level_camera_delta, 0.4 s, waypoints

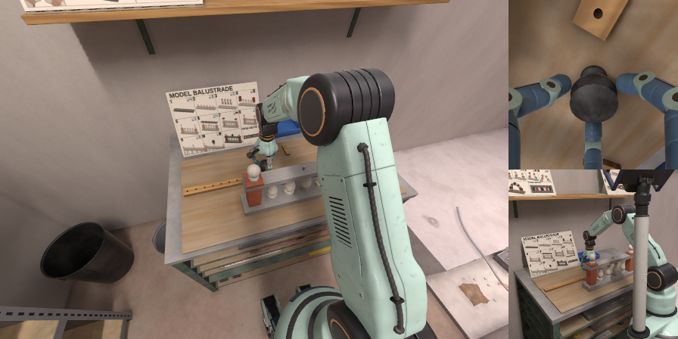R 48 583 524, 0 100 0, -25 0 97, 48, tips 0 -32 147, 28 16 147, -28 16 147. Base. Head -14 50. Camera 646, 0 77 64, 100 0 0

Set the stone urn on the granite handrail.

R499500500500500500477t500509498i491495498m508495498 B499500500 E500500
